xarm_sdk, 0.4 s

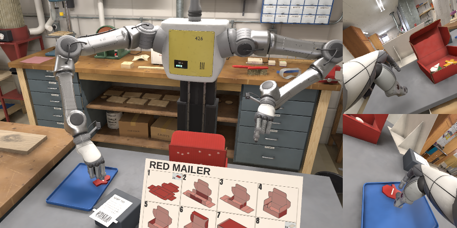R 661 -233 873, 1 2 -100, 58 81 2, 5, tips 17 36 122, 19 66 124, 7 47 80, -11 43 71. L 392 335 988, 42 -15 -89, -91 -7 -42, 34, tips 13 -16 134, 16 -86 136, 7 -47 81, -11 -44 72. Base. Camera 1429 289 1568, -86 -26 -43, -28 96 -1
right.set_servo_cartesian([660.9, -233.3, 872.5, 178.8, -0.4, 144.4])
right.set_gripper_position(37)
right.move_thumb(17.2, 35.7, 122.4)
right.move_index(18.5, 65.9, 124.0)
right.move_middle(6.8, 46.9, 80.1)
right.move_ring(-10.8, 43.3, 71.1)
left.set_servo_cartesian([392.4, 334.8, 988.4, -154.9, -9.5, -89.8])
left.set_gripper_position(276)
left.move_thumb(13.0, -16.5, 134.3)
left.move_index(16.4, -85.8, 135.8)
left.move_middle(6.8, -46.8, 80.7)
left.move_ring(-10.6, -43.7, 71.7)
base.move(0.0, 0.0, 0.0)

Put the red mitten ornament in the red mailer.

right.set_servo_cartesian([660.1, -231.9, 870.6, 178.6, 0.0, 143.9])
right.set_gripper_position(174)
right.move_thumb(14.8, 23.5, 122.4)
right.move_index(17.1, 77.9, 123.9)
right.move_middle(6.8, 46.8, 80.1)
right.move_ring(-10.8, 43.3, 71.2)
left.set_servo_cartesian([392.4, 335.0, 988.3, -154.9, -9.5, -89.8])
left.set_gripper_position(275)
left.move_thumb(13.3, -16.9, 134.4)
left.move_index(16.4, -86.0, 135.8)
left.move_middle(6.8, -46.8, 80.8)
left.move_ring(-10.5, -43.7, 71.8)
base.move(0.0, -0.2, 0.0)
